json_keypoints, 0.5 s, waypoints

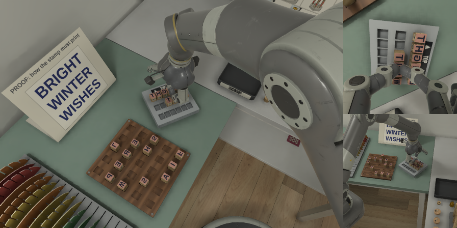R 690 -5 68, 7 0 -100, 100 -4 7, 0, tips 0 -12 174, 30 115 165, 0 8 176, -30 114 166. Camera 310 263 749, 40 -28 -87, -51 -86 5
{"arm": {"points": [681.6, -5.2, 187.8, 680.1, -4.6, 67.4, 700.0, -5.4, 68.8], "thumb": [0.0, -12.4, 174.2], "index": [30.3, 114.6, 165.0], "middle": [0.0, 8.1, 176.0], "ring": [-30.3, 113.6, 165.8]}}

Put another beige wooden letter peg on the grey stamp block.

{"arm": {"points": [645.9, 75.5, 193.8, 637.9, 66.8, 72.7, 666.5, 95.5, 75.5], "thumb": [0.0, -22.8, 175.7], "index": [30.3, 124.5, 157.0], "middle": [0.0, 21.4, 177.9], "ring": [-30.3, 124.6, 156.8]}}
